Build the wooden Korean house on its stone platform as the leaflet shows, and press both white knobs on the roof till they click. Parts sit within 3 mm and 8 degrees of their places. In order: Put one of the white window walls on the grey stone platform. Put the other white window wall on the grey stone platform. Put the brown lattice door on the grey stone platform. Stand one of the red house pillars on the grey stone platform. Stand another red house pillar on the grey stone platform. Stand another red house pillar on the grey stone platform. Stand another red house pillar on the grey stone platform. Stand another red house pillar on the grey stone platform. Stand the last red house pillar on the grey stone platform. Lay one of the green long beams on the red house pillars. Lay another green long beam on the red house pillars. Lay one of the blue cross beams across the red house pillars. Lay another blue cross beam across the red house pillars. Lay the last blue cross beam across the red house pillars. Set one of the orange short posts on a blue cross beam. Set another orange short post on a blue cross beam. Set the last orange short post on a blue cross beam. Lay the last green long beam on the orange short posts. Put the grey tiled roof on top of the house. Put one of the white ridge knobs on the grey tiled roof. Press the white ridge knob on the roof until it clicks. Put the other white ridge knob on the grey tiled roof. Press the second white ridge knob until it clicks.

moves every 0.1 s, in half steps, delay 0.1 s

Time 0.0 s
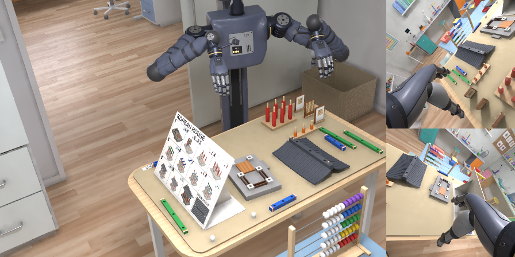C533 R512742706500600500517500401096t515488623i521606624m504606625r487607622l472604602e436731736 L622743731500600500483500598096t515512623i521394624m504394625r487393622l472396602e663751790

hold
R500496500 L500496500
R500488500e500488500 L500488500e500488500
R500476500e500476500 L500478500e500476502
R500466500e500466500 L500466502e500466502
R500458502e500458500 L500456502e500458498
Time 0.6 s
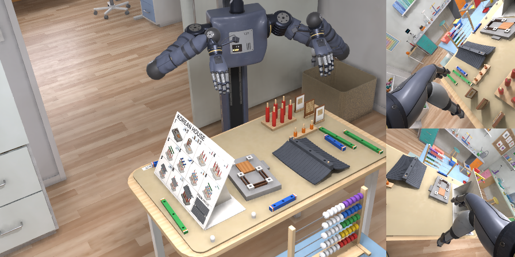C533 R512738706500600500517500401096t515488623i521606624m504606625r487607622l472604602e436728736 L622740731500600500483500598096t515512623i521394624m504394625r487393622l472396602e663749789

R500448502e502452498 L500448500e499452492
R500452500e502456498 L500452500e498456494
R500458500e502460500 L500458500e500458498
R500460500e500462500 L500460500e500460500
R500458500e500460500 L500458500e500458500
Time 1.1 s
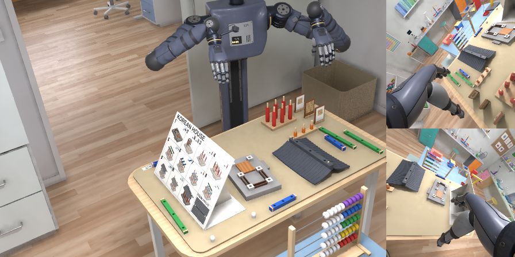C533 R512726706500600500517500401096t515488623i521606624m504606625r487607622l472604602e437716736 L622727731500600500483500598096t515512623i521394624m504394625r487393622l472396602e663737788

R500458500e500458500 L500458500e500458500
R500460500e500460500 L500460500e500460502
R500460500e498458502 L500460500e500460502
R500456500e500456500 L500456500e500456500
R500454502e500456500 L500454502e500456498
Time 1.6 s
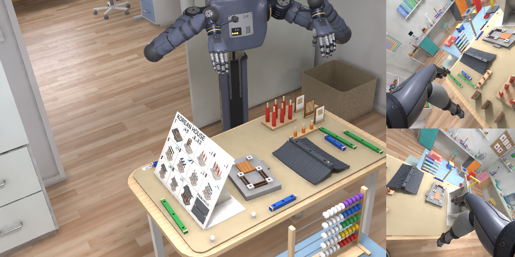C533 R512713706500600500517500401096t515488623i521606624m504606625r487607622l472604602e437703736 L622715731500600500483500598096t515512623i521394624m504394625r487393622l472396602e663723788

R500460502e500460500 L500460502e500460502
R500462500e498460502 L498460500e500460502
R500456500e500456500 L500456500e500456500
R500454500e500456500 L500456500e500456500
R500456500e500456500 L500456500e502456500
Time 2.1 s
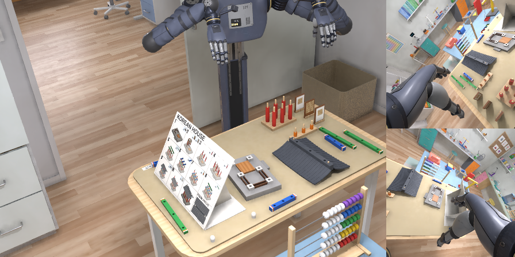C533 R512702706500600500517500401096t515488623i521606624m504606625r487607622l472604602e437693736 L622704731500600500483500598096t515512623i521394624m504394625r487393622l472396602e663714788

R500460500e498460500 L500460500e502458500
R500468500e498466502 L500468500e500466504
R500480500e496474504 L500480500e499474510
R500492500
hold
